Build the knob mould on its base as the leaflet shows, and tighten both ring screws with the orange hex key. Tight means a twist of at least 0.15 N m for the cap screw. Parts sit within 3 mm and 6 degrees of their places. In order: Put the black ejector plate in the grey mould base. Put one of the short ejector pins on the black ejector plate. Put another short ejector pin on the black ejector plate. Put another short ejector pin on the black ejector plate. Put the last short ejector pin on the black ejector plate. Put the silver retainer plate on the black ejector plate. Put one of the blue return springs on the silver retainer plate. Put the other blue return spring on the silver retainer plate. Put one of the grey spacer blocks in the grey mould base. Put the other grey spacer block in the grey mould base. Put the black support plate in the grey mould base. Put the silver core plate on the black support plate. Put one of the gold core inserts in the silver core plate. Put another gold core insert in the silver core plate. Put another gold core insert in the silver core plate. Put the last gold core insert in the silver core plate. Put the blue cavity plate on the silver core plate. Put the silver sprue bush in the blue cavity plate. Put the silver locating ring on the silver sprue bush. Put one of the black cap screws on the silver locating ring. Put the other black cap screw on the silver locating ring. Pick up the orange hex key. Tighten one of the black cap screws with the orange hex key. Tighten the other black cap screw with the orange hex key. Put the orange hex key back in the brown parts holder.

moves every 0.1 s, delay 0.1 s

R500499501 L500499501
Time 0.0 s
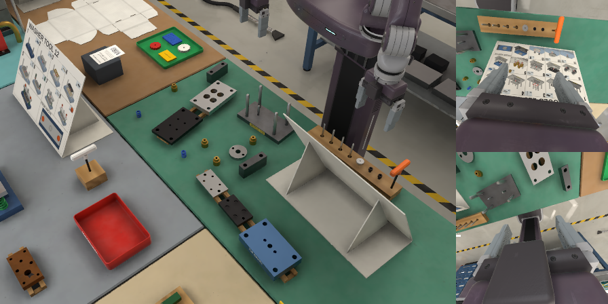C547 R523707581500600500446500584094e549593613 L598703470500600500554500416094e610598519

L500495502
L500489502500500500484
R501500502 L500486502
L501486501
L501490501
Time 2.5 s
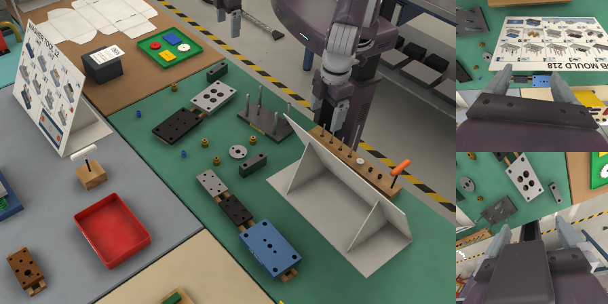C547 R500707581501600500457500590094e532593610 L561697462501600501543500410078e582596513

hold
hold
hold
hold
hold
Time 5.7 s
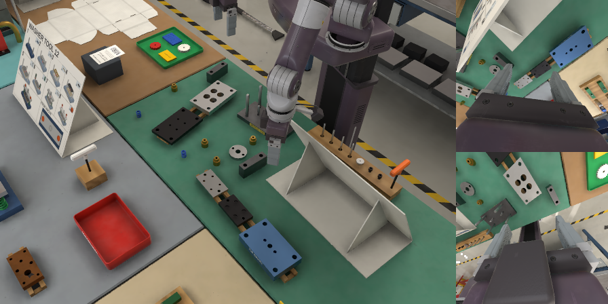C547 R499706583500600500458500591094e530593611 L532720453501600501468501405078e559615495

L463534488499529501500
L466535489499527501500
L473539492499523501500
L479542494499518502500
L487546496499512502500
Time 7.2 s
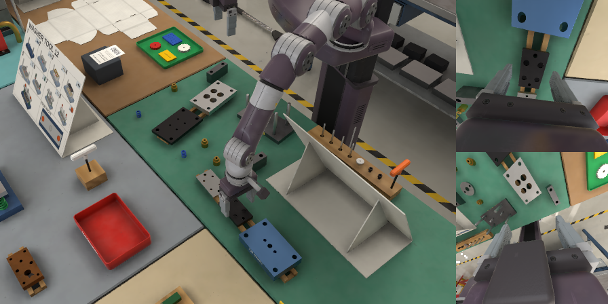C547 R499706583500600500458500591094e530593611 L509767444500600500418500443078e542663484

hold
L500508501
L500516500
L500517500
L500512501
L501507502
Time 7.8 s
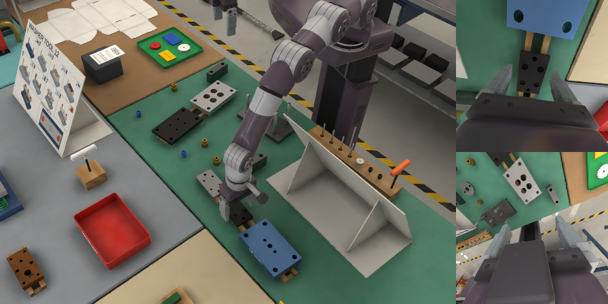C547 R499706583500600500458500591094e530593611 L509772443500600500418500443078e542669484

L500503501
hold
hold
hold
L501499502500500500460
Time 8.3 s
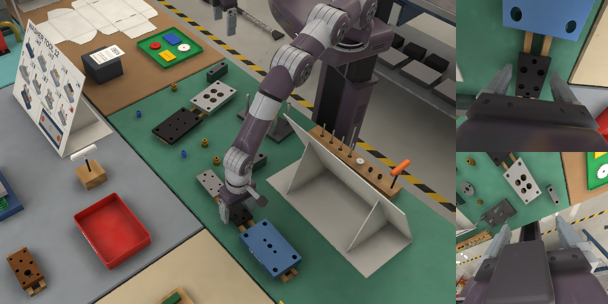C547 R499706583500600500458500591094e530593611 L509775443500600500418500443078e542672484

L501499502500500500460
L501498501499500500460
L500498501499500500460
L500498501500500500490
L500498501500500500490
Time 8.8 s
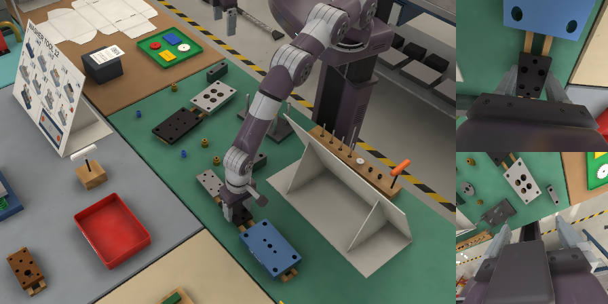C547 R499706583500600500458500591094e530593611 L509775443500600500418500443056e542671484

L501498501499500500490
hold
L501498501500500500500
hold
hold
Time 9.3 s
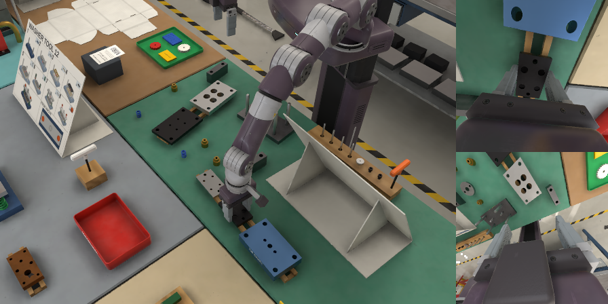C547 R499706583500600500458500591094e530593611 L509775443500600500418500443056e542671484

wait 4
L500497501
hold
hold
L499490510
L499483521
L499478535500501500500
L500475546
L499474552501502500500
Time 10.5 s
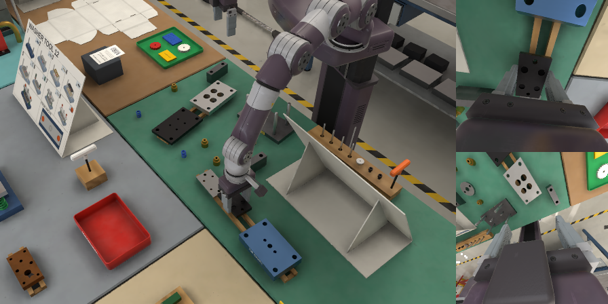C547 R499706583500600500458500591094e530593611 L508770451500600499418500443056e540661487

L499476554501502500500
L500479554
L500479554501501499500
L500479554501502499500
L499479553
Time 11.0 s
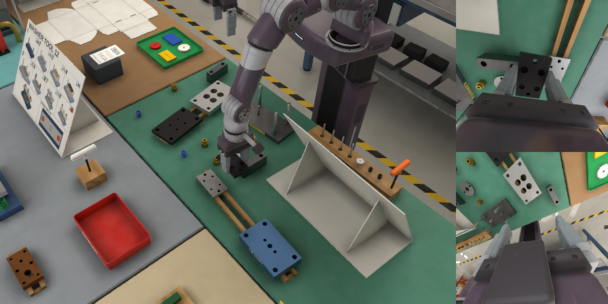C547 R499706583500600500458500591094e530593611 L507758482500600499416499445056e534638505

L498479553501501500500
L498479553501502500500
L499478554
L498477554501501500500
L498478551501501500500
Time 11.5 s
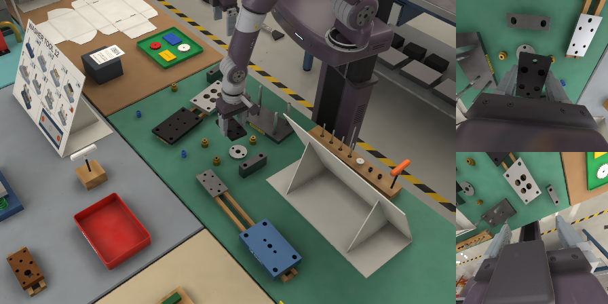C547 R499706583500600500458500591094e530593611 L506748507500600499415499448056e533627520

L498480546501501500500
L498484535501501500500
L498489524
L499493512
hold
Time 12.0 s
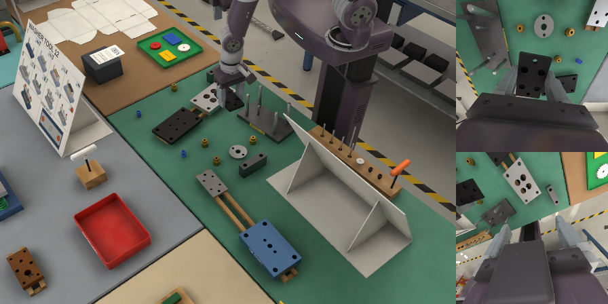C547 R499706583500600500458500591094e530593611 L504740528500600499414499449056e534619534

hold
hold
L501498501
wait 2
L501499501
hold
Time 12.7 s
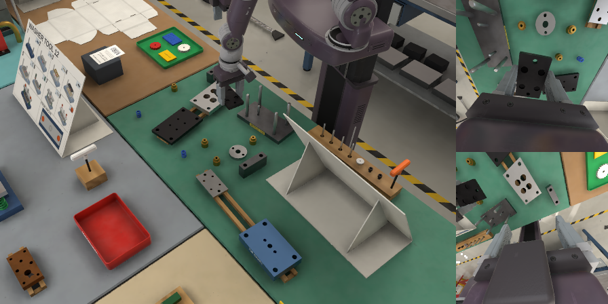C547 R499706583500600500458500591094e530593611 L504739529500600500414500449056e534619535

hold
hold
B497498504
B487491516
L502497501 B474482531
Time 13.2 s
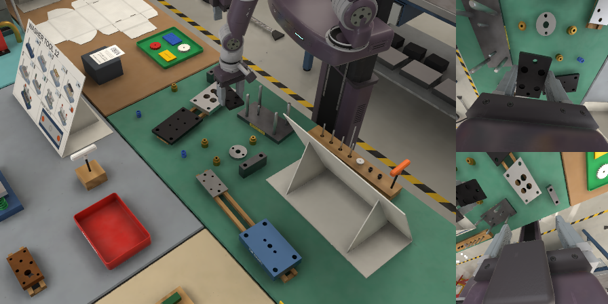C547 R500707583500600500457500591094e530593611 L505740529500600500414500448056e535619535

R505498505 B464475545
B458470553
B457469554
B461472548
B469479538
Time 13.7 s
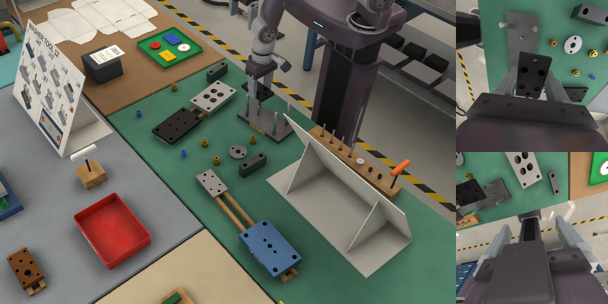C547 R516706592500600500442500582094e540593622 L531739540499600499425499434056e556619548

B482488523
hold
hold
hold
hold
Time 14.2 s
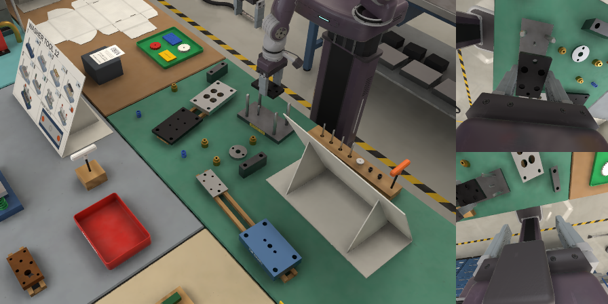C547 R519707593500600500438500578094e543593627 L537740542500600500429500430056e565620555

hold
hold
hold
hold
hold
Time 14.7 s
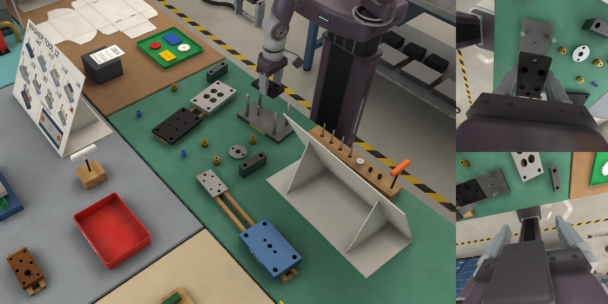C547 R519706594500600500438500578094e543593627 L537740542500600500429500430056e565619555

hold
hold
hold
hold
hold
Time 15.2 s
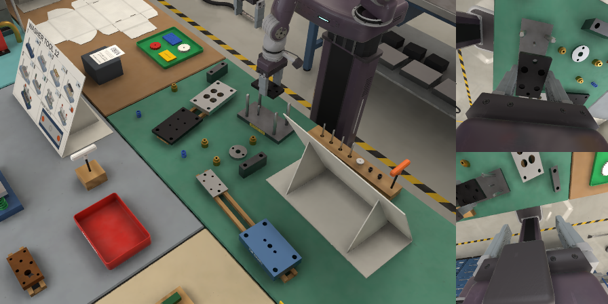C547 R519706593500600500438500578094e543593627 L537740542500600500429500430056e565619555

hold
hold
hold
R502499501 L502497501
hold
hold
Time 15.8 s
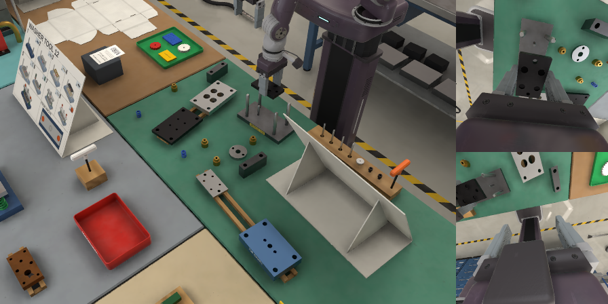C547 R519706593500600500438500578094e543593627 L537740542500600500429500430056e565619555

hold
L504508499
L507520497500499500500
L505531497
L501537498
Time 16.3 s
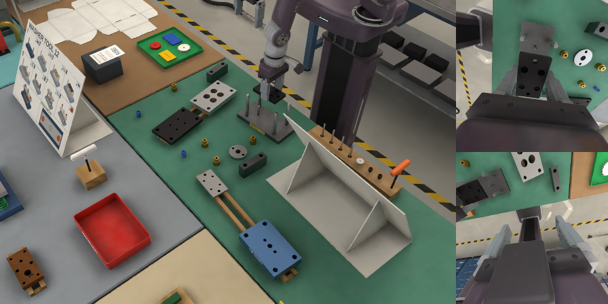C547 R520706593500600500438500578094e543593627 L538746541500600500429500429056e563623553

L500534500
L500523501
R502499501 L501514502
L501508502
L500503502
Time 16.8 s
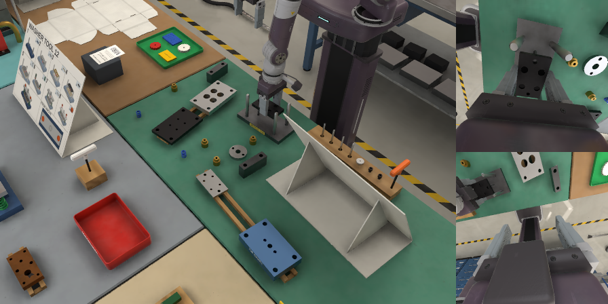C547 R520706593500600500438500578094e543593627 L538761541500600500429500429056e557636550

L500501502
hold
hold
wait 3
L501498500
L501499499
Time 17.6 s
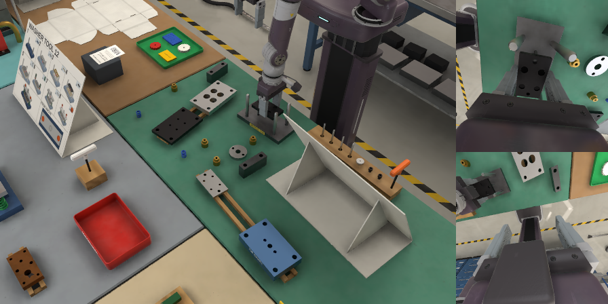C547 R520706593500600500438500578094e543593627 L538762541500600500429500429056e556638550

L501500499
L501500499
L501500500
L500500500
L500501501
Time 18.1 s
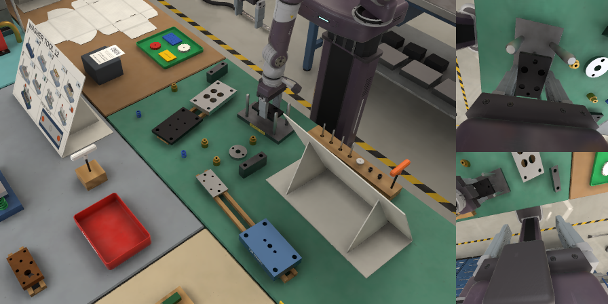C547 R520706593500600500438500578094e543593627 L538763541500600500429500429056e556639549

L500502500
L501501500
hold
L501498501
hold
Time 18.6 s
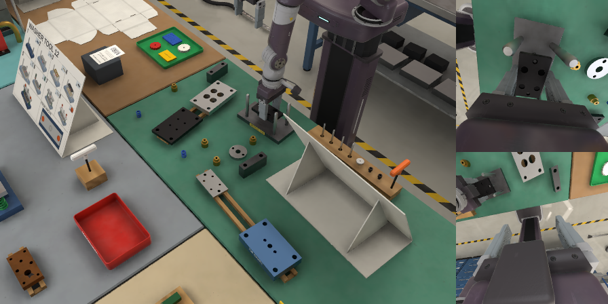C547 R520706593500600500438500578094e543593627 L538765540500600500429500429056e556640549

hold
L501502501
L501507501
L501511501
L501513501
L501512501
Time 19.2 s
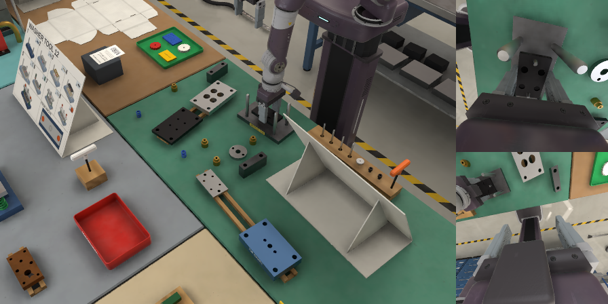C547 R520706593500600500438500578094e543593627 L538769540500600500429500429056e555644549

L501510501
L501506501
L501503501
hold
hold
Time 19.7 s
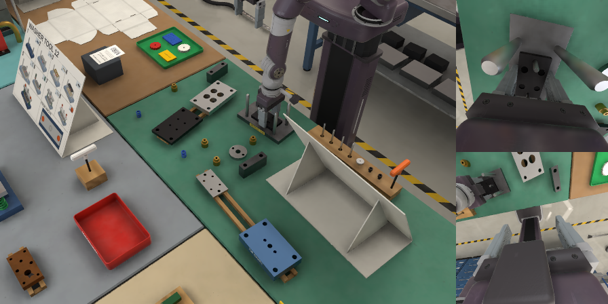C547 R520706593500600500438500578094e543593627 L538774541500600500429500429056e553649548

hold
L501498500
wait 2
L500498501
L501498501
hold
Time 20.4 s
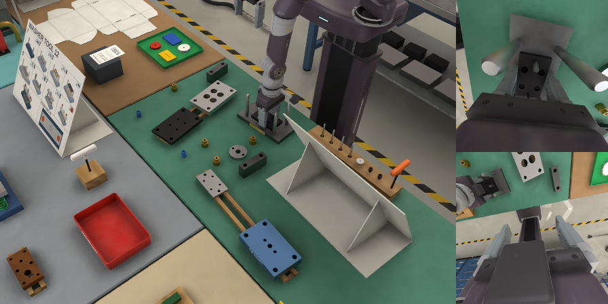C547 R520706593500600500438500578094e543593627 L538774541500600500429500429056e553649548

hold
hold
L501498500500500500516
L501499500
hold
hold
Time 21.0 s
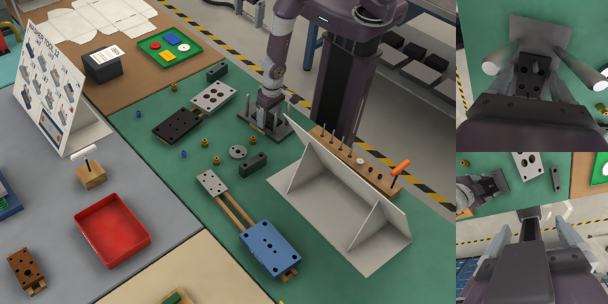C547 R520706593500600500438500578094e543593627 L538774540500600500429500429072e554649548

hold
hold
hold
L501489502
L501476503
L500461502
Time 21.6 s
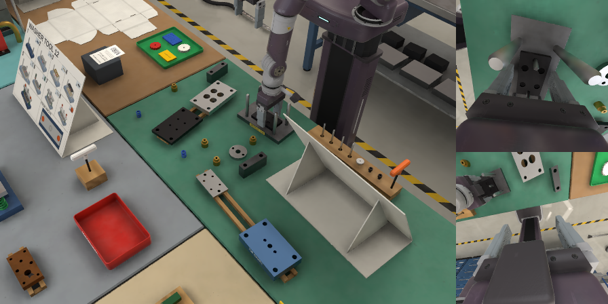C547 R520706593500600500438500578094e543593627 L538771541500600500429500429072e554647548

L501451499500500500495
L510449496500501500500
L521455491501501500486
L534468485501502500500
L544483479500503499489
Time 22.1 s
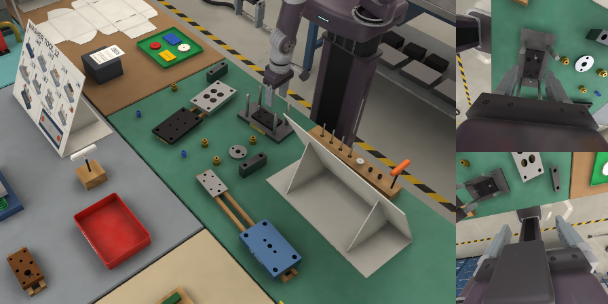C547 R520706593500600500438500578094e543593627 L546746537499600500428499431057e567622548

L549495477500503499500
L551501476500503499488
L551505476500503499500
L550507477500503499493
L543507480499503499500
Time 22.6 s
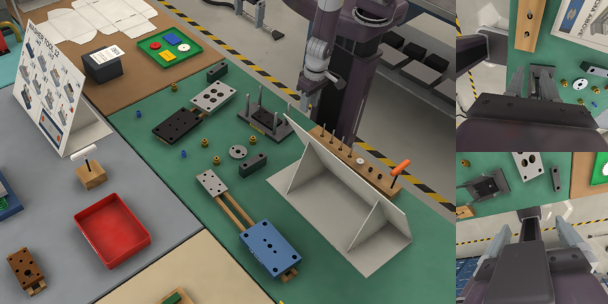C547 R520706593500600500438500578094e543593627 L570746526499600501424500435027e579620538

L534507485
L521509492500501500500
L509510498500501500500
L503507501
L501504502
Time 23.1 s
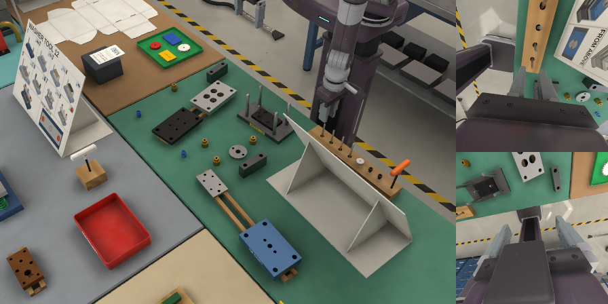C547 R520706593500600500438500578094e543593627 L582751520500600500422500437027e588625529

hold
hold
hold
hold
L500506501
L500512502
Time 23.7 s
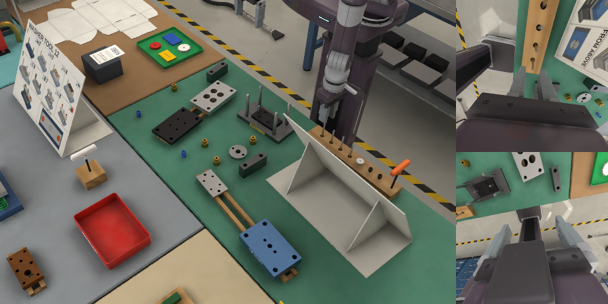C547 R520706593500600500438500578094e543593627 L582752520500600500423500437027e588625529

L499517502e493516492
Re499499498 L499518501e491517487
L500515500e493515489
Re500501500 L501510501e496510492
L501505501
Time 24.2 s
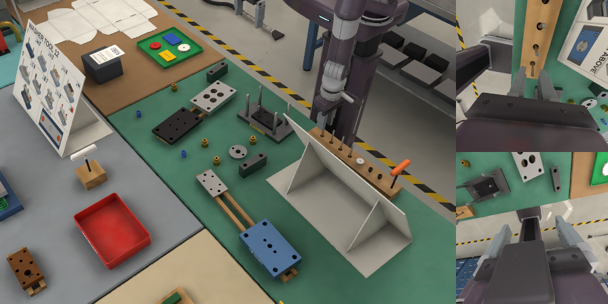C547 R520706593500600500438500578094e542593627 L582761520500600501423500437027e584634524

L501502502
hold
hold
hold
L500500501500500500473
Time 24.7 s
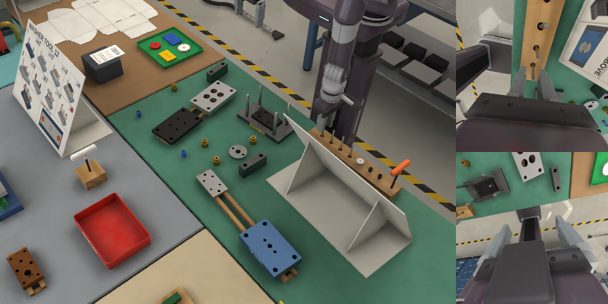C547 R520706593500600500438500578094e543593627 L582762520500600500423500437027e584635523

hold
hold
hold
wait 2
L500488501
L500475501
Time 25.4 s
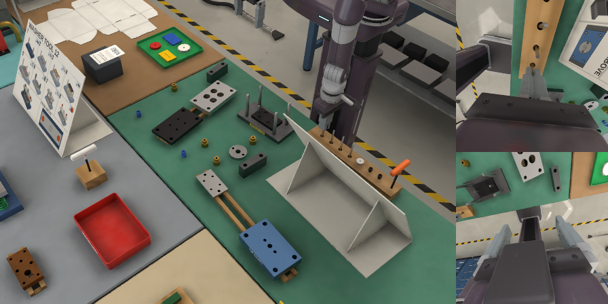C547 R520706593500600500438500578094e543593627 L582762520500600500423500437005e584633524

L500462501
L499454502e512459523
L492452506500501500500e511459532
L483455513500502500500
L472467521501503499500
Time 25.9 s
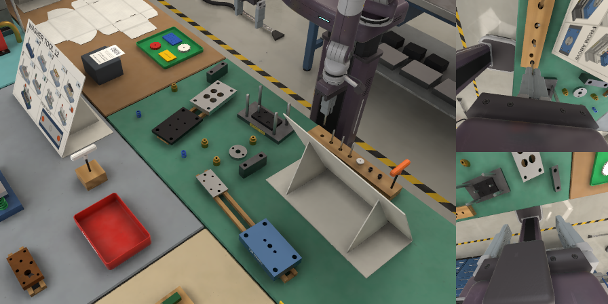C547 R520706593500600500438500578094e543593627 L580742521499600499422499437005e589617534

L462481527501504500500
L455489530501505500500
L453493531501505500500
L453494530501505501500
L455496530501505501500
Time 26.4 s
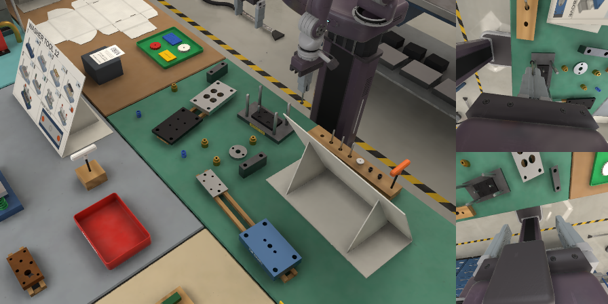C547 R520706593500600500438500578094e543593627 L560732534501600499418500443005e580609550

L457505529501505501500
L460517528501505501500
L469532521
L481543513501502501500
L492543506
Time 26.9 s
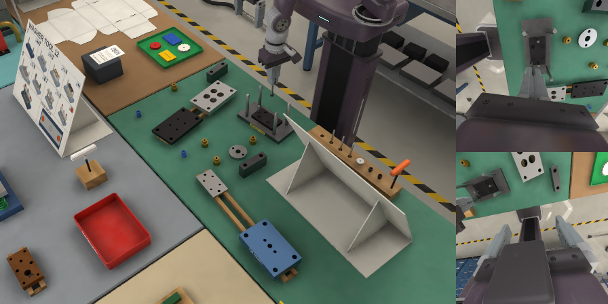C547 R520706593500600500438500578094e543593627 L537741548501600500413501450005e562622558

L499536502
L501525501
L501515501
L501508501500500501500
L501505501
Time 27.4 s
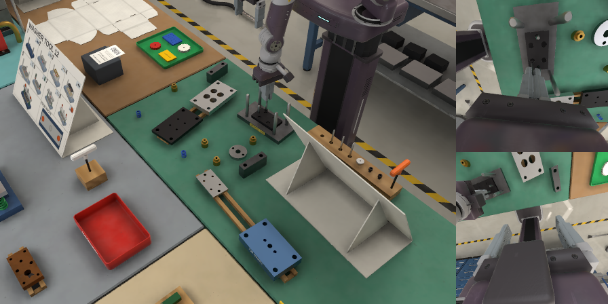C547 R520706593500600500438500578094e543593627 L536756549500600500413500451005e556632556

hold
L501500500
hold
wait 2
L500500501
L500502500
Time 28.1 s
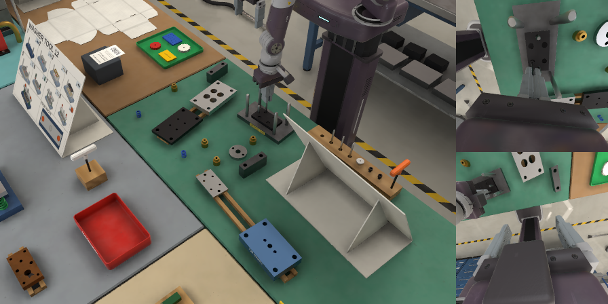C547 R520706593500600500438500578094e543593627 L536757549500600500413500451005e556633556

L500503500500499500500
L500502500
L501501500
L501501500
L501502501
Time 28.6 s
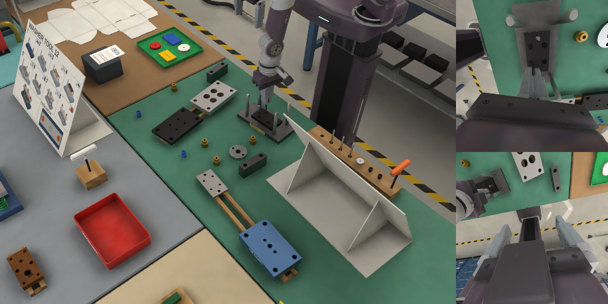C547 R520706593500600500438500578094e543593627 L535759549500600500413500450005e555635556

L501502501
L501501501
L501499500
hold
hold
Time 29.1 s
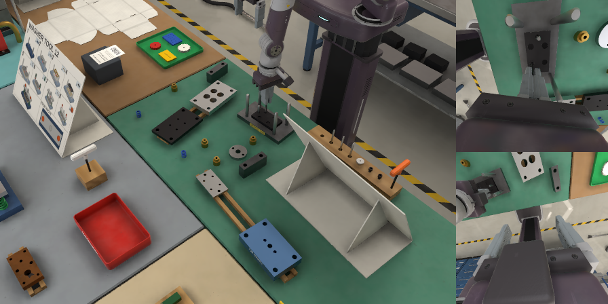C547 R520706593500600500438500578094e543593627 L536759549500600500413500450005e555635556

hold
hold
hold
L501499501500500500517
hold
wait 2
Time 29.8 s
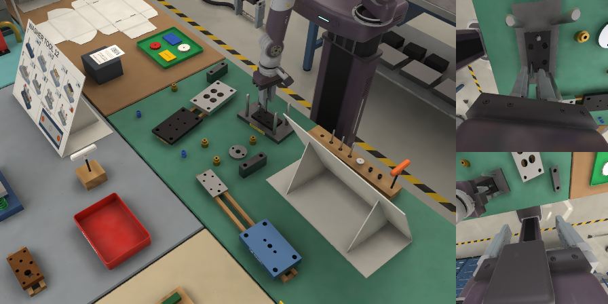C547 R520706593500600500438500578094e543593627 L536759549500600500413500450022e555635556

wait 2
L501488501
L504476499
L514468491500499500500
L525466482499498500505
L535477476499497500500
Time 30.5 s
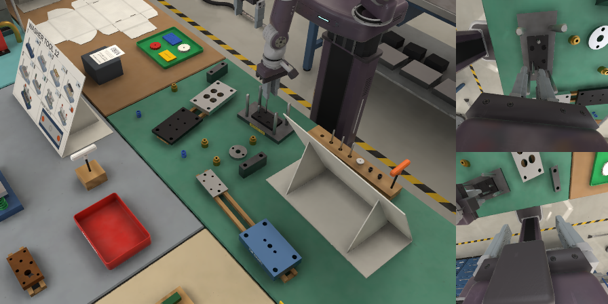C547 R519706593500600500438500578094e543593627 L539748546499600500414500449022e560627556

L543490472500496499500
L547498469500496499497
L547502468500496499500
L546503467500496499500
L546504468500496499500
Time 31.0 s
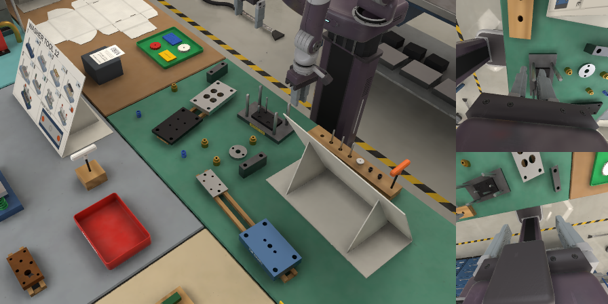C547 R520706593500600500438500578094e543593627 L565745529499600500418500443024e577620540

L547504469499496499500
L546504470499496499500
L540505474499496500505
L532506478500497500500
L520508486500498500500
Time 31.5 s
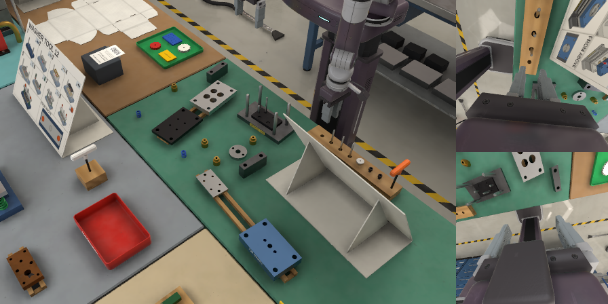C547 R520706593500600500438500578094e543593627 L585748515499600500422500438029e590621528

L509508494499499500497
L503507500
L501504501
hold
L501500501
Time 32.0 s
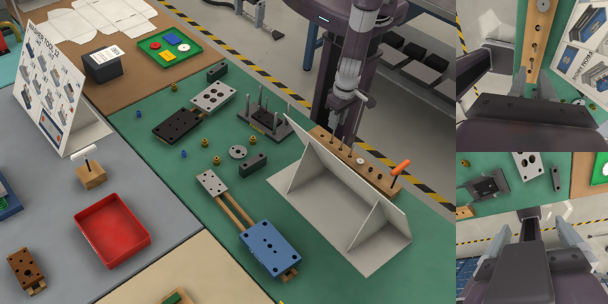C547 R520706593500600500438500578094e543593627 L588751512500600500423499437026e594625523

hold
hold
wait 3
L500499502
hold
hold
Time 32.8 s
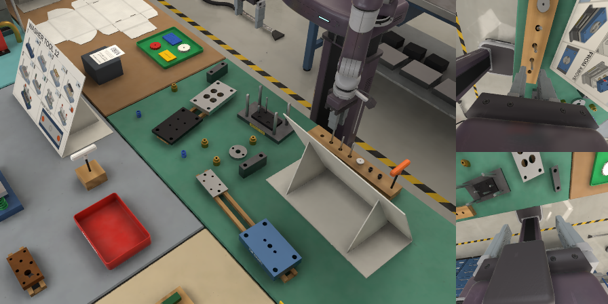C547 R520706593500600500438500578094e543593627 L588751512500600499423499437026e594625523

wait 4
Re500500499 L500506501e499508500
Re500500498 L500514501e499516499
Re498500499 L500519500500500499500e498520498
Re499500499 L500519501e498519498
L500514501500500500500e498515499
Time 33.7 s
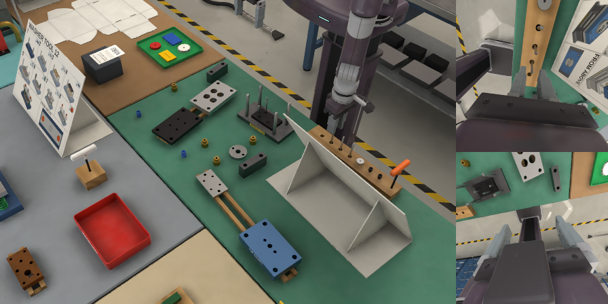C547 R520706593500600500438500578094e542593627 L588758512500600500423500437026e593633523

Re501501502 L500509502e500510501
L500504502e500506502
Re500500500 L499502501e500503502
hold
hold
